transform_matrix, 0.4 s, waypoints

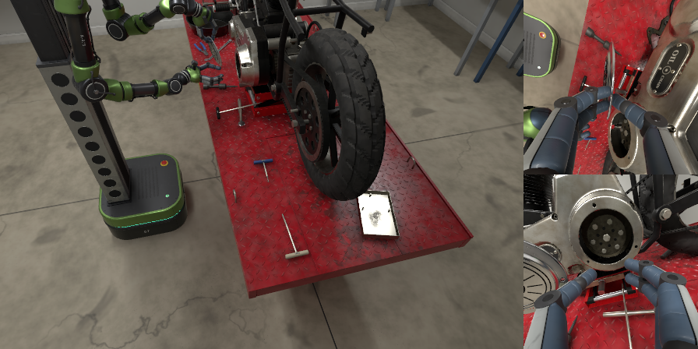R 524 -48 983, 100 0 -9, -2 -98 -22, 39, tips 0 -29 145, 12 27 147, -12 28 146. L 516 88 1083, 26 9 -96, 93 25 28, 0, tips 0 7 145, 12 -7 145, -12 -8 145. Base. Camera 351 -1468 1906, 18 63 -76, 97 -24 2
right matrix: 0.087 -0.016 0.996 0.524 -0.218 -0.976 0.003 -0.048 0.972 -0.217 -0.088 0.983; gripper: 0.039; thumb: 0.000 -0.029 0.145; index: 0.012 0.027 0.147; middle: -0.012 0.028 0.146
left matrix: -0.265 0.928 0.262 0.516 0.964 0.249 0.094 0.088 0.022 0.277 -0.961 1.083; gripper: 0.000; thumb: 0.000 0.007 0.145; index: 0.012 -0.007 0.145; middle: -0.012 -0.008 0.145
base: 0.000 0.000 0.000

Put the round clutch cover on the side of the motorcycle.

right matrix: 0.087 -0.016 0.996 0.524 -0.218 -0.976 0.004 -0.048 0.972 -0.218 -0.088 0.983; thumb: 0.000 -0.028 0.145; index: 0.012 0.028 0.146
left matrix: -0.034 0.952 0.303 0.543 0.998 0.016 0.065 -0.036 0.057 0.304 -0.951 1.082; thumb: 0.000 -0.015 0.132; index: 0.012 0.012 0.135; middle: -0.012 0.014 0.133
